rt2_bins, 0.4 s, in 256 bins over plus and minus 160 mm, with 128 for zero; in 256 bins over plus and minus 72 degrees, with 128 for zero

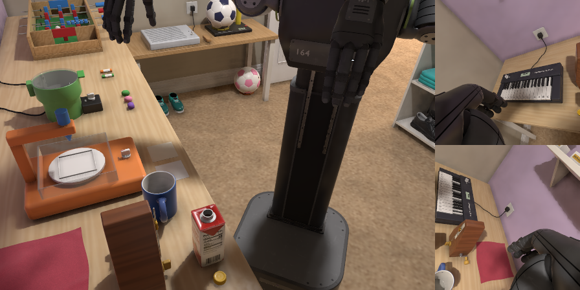R 426 -334 426, 0 0 -100, 100 0 0, 81, tips 13 -10 103, 18 89 104, 3 89 105, -11 90 102, -24 88 86. L 473 34 412, 0 0 -100, -100 0 0, 81, tips 13 10 103, 18 -89 104, 3 -90 105, -11 -90 102, -24 -88 86. Camera 971 45 644, -74 -29 -60, -38 93 1

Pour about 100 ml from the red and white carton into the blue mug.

0 138 124 115 133 124 125 0 128 128 128 128 128 128 128 128 128 128 128 128 128 128 128 128 128 128 128 128 128 0 128 128 128 128 128 128 128 128 128 128 128 128 128 128 128
